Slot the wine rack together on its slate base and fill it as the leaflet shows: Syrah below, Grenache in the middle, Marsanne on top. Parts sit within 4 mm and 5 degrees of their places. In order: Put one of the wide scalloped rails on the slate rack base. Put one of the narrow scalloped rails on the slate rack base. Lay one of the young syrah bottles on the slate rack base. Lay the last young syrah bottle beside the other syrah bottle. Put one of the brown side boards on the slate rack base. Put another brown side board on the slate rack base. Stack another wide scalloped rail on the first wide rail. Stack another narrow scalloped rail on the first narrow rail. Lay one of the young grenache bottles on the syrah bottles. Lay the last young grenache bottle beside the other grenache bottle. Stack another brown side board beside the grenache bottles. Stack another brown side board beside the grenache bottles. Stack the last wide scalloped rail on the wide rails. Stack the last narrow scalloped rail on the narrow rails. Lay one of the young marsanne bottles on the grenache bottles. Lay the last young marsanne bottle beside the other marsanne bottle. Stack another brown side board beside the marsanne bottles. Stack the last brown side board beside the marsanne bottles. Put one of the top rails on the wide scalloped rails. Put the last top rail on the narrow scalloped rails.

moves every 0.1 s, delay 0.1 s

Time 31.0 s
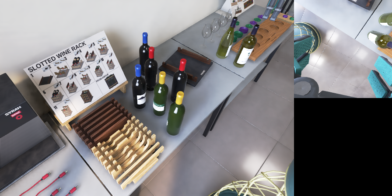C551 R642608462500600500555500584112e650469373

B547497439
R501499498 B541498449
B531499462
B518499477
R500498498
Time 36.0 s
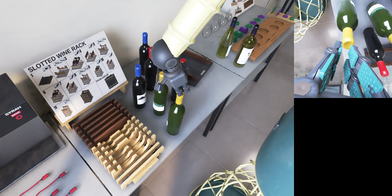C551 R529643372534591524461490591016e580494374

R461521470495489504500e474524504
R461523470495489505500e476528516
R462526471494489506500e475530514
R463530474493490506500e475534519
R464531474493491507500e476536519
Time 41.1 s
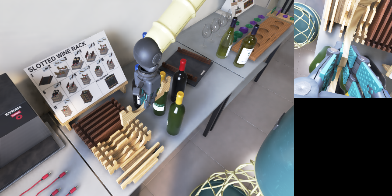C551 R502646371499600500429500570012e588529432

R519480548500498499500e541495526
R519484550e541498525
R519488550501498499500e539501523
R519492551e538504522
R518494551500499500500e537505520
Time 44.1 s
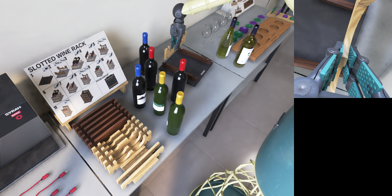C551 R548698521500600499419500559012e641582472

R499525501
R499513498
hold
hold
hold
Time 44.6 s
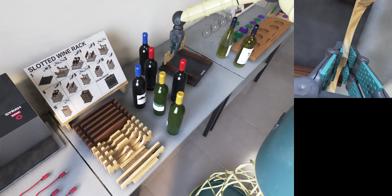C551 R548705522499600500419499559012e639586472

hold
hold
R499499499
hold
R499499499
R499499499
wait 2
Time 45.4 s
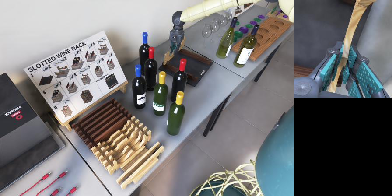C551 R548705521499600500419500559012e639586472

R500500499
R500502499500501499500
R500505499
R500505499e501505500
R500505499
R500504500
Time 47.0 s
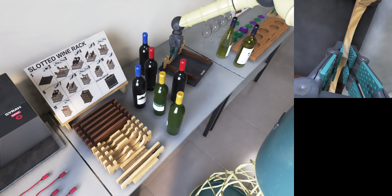C551 R548714521500600500419500559012e636591472

R499503499
R500502499
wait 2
R500501499
R500501499500500500514
R500501499500500500510
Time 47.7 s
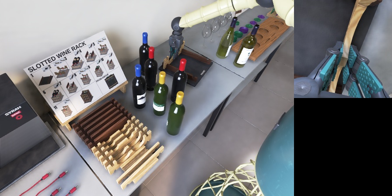C551 R548714521500600500419500559013e636591472

hold
hold
R500497499
R500486499
R500473499500500500494e509485501
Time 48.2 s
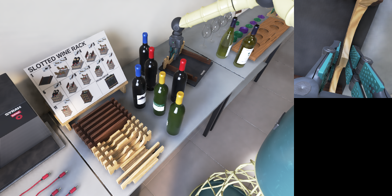C551 R548714521500600500419500559022e637590472

R499461496e513479501
R499456490e514473500
R495455481500501499500e511471499
R491457473e509473498
R489459467
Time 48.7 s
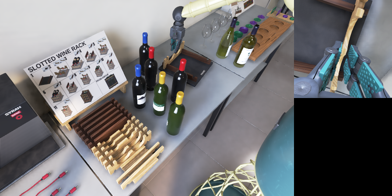C551 R547692515500600500420500560016e644576472

R489461464499501500500
R488464461
R487468459499502499500e501477495
R486470458e498479495
R485471458500501500500e496478494
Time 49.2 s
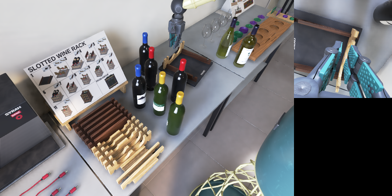C551 R540672494500600500421500562016e645561469

R483472457500501500500e493481494
R483474455499501499500
R482476455499502499500
R480477455e485482492
R479479455499501500500e483485492
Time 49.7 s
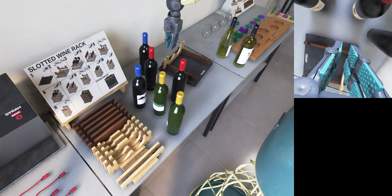C551 R531658471501600501423500564016e640550465

R479481455499502500500e481485491
R478483454e478485490
R477484454500501500500e476486489
R477487454e474487488
R477489453499501500500e472488487
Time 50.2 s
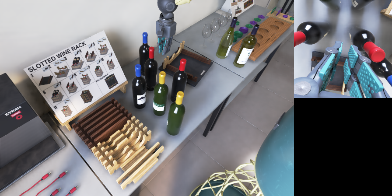C551 R519648445500600501424500565016e627542459

R476491453499502500500e470490486
R475495453e468492485
R474498453500501500500e465494483
R473500454500501501500e465495482
R473504454500502501500e464498482
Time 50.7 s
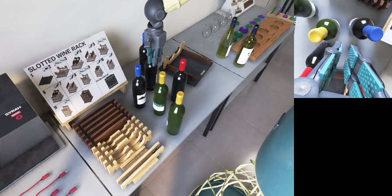C551 R505645419501600500426500567016e608537449

R474507455e463501481
R474511456499501500500e463503480
R475514456499501500500e462506479
R475517457500501500500e463508478
R476520457500502501500e463510477
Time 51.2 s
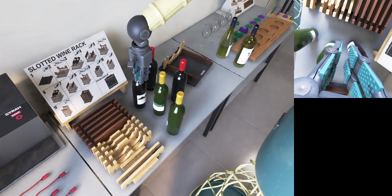C551 R491651394501600500428500569016e586539437

R477523458e464513477
R478526460500501501500e464515476
R480531462e465518476
R481533464500501501500e467520476
R484536466e469523477
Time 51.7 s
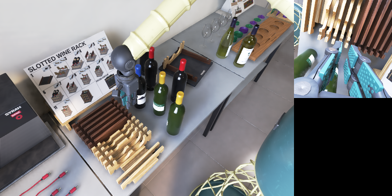C551 R479665372500600500429500571016e566549424

R485539469500501501500e471526478
R487543473e473529479
R489545477e476531481
R492545483
R495543489
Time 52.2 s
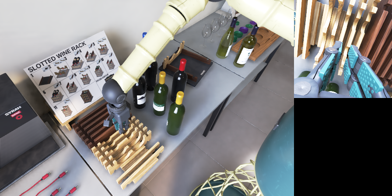C551 R471689356500600500430500572016e552565412

R498536495
R500528499e495521499
R501515501e498512501
R501505501
hold
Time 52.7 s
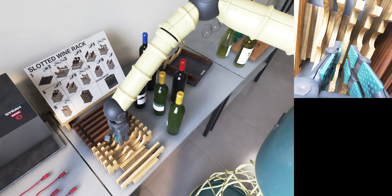C551 R471704354500600500430500572016e548573410

hold
hold
hold
hold
R501500501
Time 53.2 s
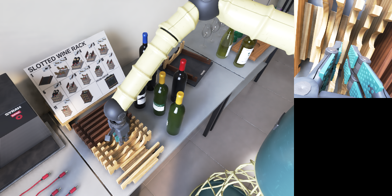C551 R471704354500600500430500572016e548573410

hold
hold
hold
R500505500
R500511500
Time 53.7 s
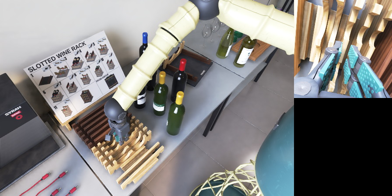C551 R471704355500600500430500572016e548573410

R500518499
R500522499
R501519500
R500512500500500500500e499512501
R500506500e500509502
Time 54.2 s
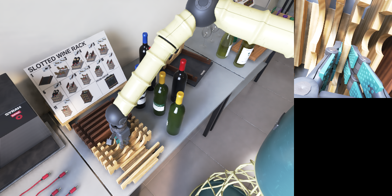C551 R471713354500600500430500572016e547580408

Re500504501
hold
R500500500500500500484
R500500500
hold
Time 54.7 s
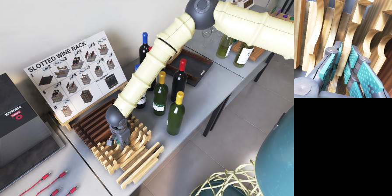C551 R471715354500600500430500572012e547581409

hold
hold
hold
R500488500
R500476500
R500465500
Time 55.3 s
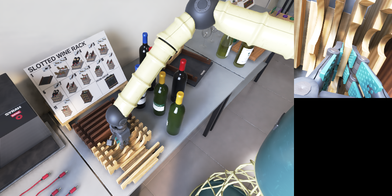C551 R471711355500600500430500572012e548577409

R501458500e509471506
R504452503e513468510
R509449506e517466513
R515449510e521465516
R520451514
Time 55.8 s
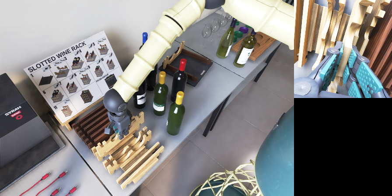C551 R473686356499600500430499572012e556558415

R526456518
R531461521e533469524
R535467524e536474527
R538471527e539475526
R540476528500499499500e541477525
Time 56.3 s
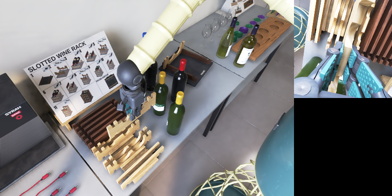C551 R490665368499600500430499572012e575540428

R542479529500498499500e543480526
R543482530e544483525
R543485531500498499500e545486524
R543487531e547490524
R543489531500498499500e548491523
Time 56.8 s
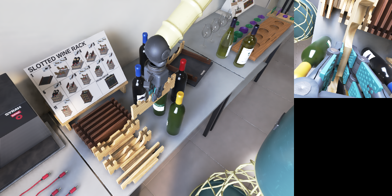C551 R513654384499600500428499569012e600531442

R543492532500498499500e549494521
R543493534500498499500e551497520
R542496535e551500519
R541498536500498499500e551502518
R540499537500498499500e552504516
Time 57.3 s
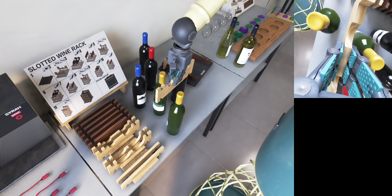C551 R536650403499600500426500567012e629529453

R540499537500498499500e554507515
R539502538e554510513
R539504540501498499500e553512511
R537506541501498499500e551514509
R535507541500498500500e550516507
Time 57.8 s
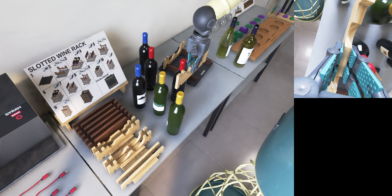C551 R558651424500600500423500564012e659535460

R533510542e546517505
R531512543501498499500e542518504
R529513544501498499500e538520503
R527515545e535520502
R525517544500498499500e529520502
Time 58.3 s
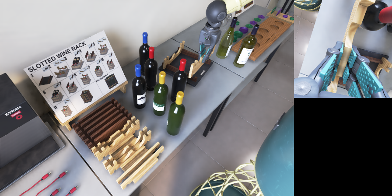C551 R574657448499600499421500561012e683546463

R523520545e524520502
R520524546501499500500e518519502
R517527545e512518503
R514530542e505517504
R512534540e500516505
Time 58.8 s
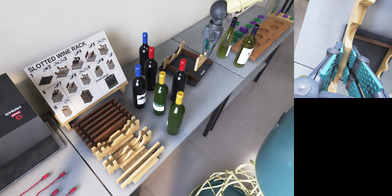C551 R586670473500600499419500559012e691557464

R510538536e493519507
R508541531e491517507
R506542523e487516507
R503541515e484515507
R501535507501499500500e486513506
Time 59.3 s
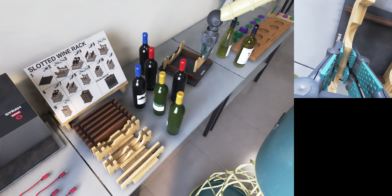C551 R590692490500600499420501559012e685566468

R500527501e488513505
R500515499
hold
hold
hold
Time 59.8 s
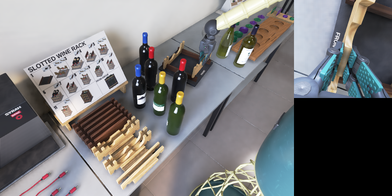C551 R590702491500600500419500559012e682569470

hold
hold
R499499499
hold
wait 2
R500500499
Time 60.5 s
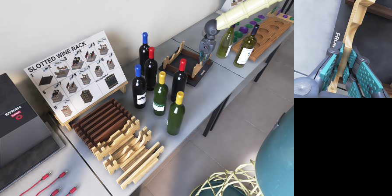C551 R590702491500600500419500559012e682569470

R499502499501500501500
R499504499
R499505499
R500505499
R500505499
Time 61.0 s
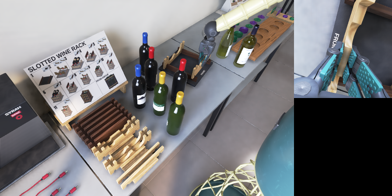C551 R590704490499600501419499559012e681570470

R500504499
R500504499
R499505499
R499505499
R500504499
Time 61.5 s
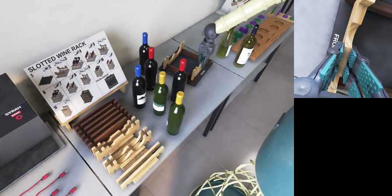C551 R590707490499600501419499559012e679571470

R500504499
R500505499
R500505499
R500505499
R500504499
